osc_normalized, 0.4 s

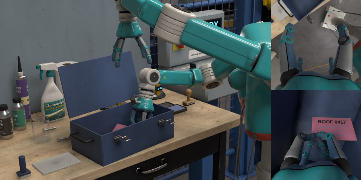R 499 -200 946, 17 35 -92, 36 -89 -27, 4, tips 0 -7 121, 9 0 122, 0 10 125, -10 0 125. L 484 24 1290, -5 4 -100, -47 -88 -1, 126, tips 0 73 123, 73 0 123, 0 -73 123, -73 0 123. Camera 247 1449 1650, 15 -94 -31, -99 -15 -3

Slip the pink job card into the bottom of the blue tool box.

[-0.005, -0.009, -0.038, 0.000, 0.000, 0.000, 1.00, 0.006, 0.012, -0.015, 0.013, -0.013, 0.016, 0.019, -0.010, -0.009, 0.002, -0.013, -0.002, -0.003, 0.000, 0.001, 0.000, 0.000, 0.000, -1.00, 0.000, 0.000, 0.000, 0.000, 0.000, 0.000, 0.000, 0.000, 0.000, 0.000, 0.000, 0.000]
